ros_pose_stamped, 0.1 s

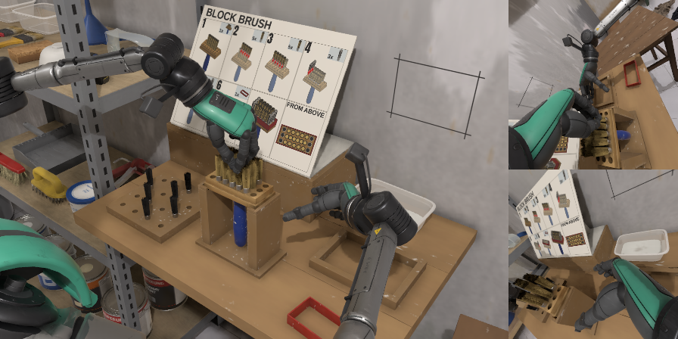R 614 -166 147, -19 86 -47, 98 13 -17, 96, tips 15 -12 123, 21 106 124, 4 106 125, -12 107 122, -28 104 102. L 545 -63 228, 18 6 -98, -38 92 -2, 0, tips 16 -43 124, 24 -51 125, 6 -48 123, -10 -43 56, -22 -42 51. Base. Camera -27 -575 692, 66 54 -53, 63 -78 -1
right_pose: {position: {x: 0.6139, y: -0.1658, z: 0.1465}, orientation: {x: -0.598, y: -0.614, z: -0.282, w: 0.432}}
right_gripper: {position: 0.0960}
right_thumb: {thumb_x: 0.0150, thumb_y: -0.0120, thumb_z: 0.1231}
right_index: {index_x: 0.0211, index_y: 0.1057, index_z: 0.1242}
right_middle: {middle_x: 0.0040, middle_y: 0.1062, middle_z: 0.1253}
right_ring: {ring_x: -0.0125, ring_y: 0.1067, ring_z: 0.1216}
right_little: {little_x: -0.0281, little_y: 0.1044, little_z: 0.1022}
left_pose: {position: {x: 0.5454, y: -0.0634, z: 0.2282}, orientation: {x: -0.196, y: 0.976, z: 0.010, w: 0.093}}
left_gripper: {position: 0.0000}
left_thumb: {thumb_x: 0.0158, thumb_y: -0.0434, thumb_z: 0.1238}
left_index: {index_x: 0.0237, index_y: -0.0509, index_z: 0.1254}
left_middle: {middle_x: 0.0055, middle_y: -0.0475, middle_z: 0.1229}
left_ring: {ring_x: -0.0098, ring_y: -0.0426, ring_z: 0.0560}
left_little: {little_x: -0.0217, little_y: -0.0415, little_z: 0.0507}
base: {forward: 0.0000, left: 0.0000, turn_left: 0.000}

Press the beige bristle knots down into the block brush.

right_pose: {position: {x: 0.6147, y: -0.1655, z: 0.1464}, orientation: {x: -0.599, y: -0.614, z: -0.281, w: 0.432}}
right_thumb: {thumb_x: 0.0149, thumb_y: -0.0119, thumb_z: 0.1231}
right_index: {index_x: 0.0211, index_y: 0.1056, index_z: 0.1243}
right_middle: {middle_x: 0.0039, middle_y: 0.1062, middle_z: 0.1253}
right_ring: {ring_x: -0.0126, ring_y: 0.1067, ring_z: 0.1216}
right_little: {little_x: -0.0282, little_y: 0.1043, little_z: 0.1022}
left_pose: {position: {x: 0.5463, y: -0.0607, z: 0.2358}, orientation: {x: -0.197, y: 0.976, z: 0.011, w: 0.090}}
left_thumb: {thumb_x: 0.0165, thumb_y: -0.0531, thumb_z: 0.1205}
left_index: {index_x: 0.0226, index_y: -0.0457, index_z: 0.1235}
left_middle: {middle_x: 0.0054, middle_y: -0.0457, middle_z: 0.1229}
left_ring: {ring_x: -0.0099, ring_y: -0.0424, ring_z: 0.0561}
left_little: {little_x: -0.0213, little_y: -0.0413, little_z: 0.0510}
base: {forward: -0.0001, left: 0.0000, turn_left: 0.000}
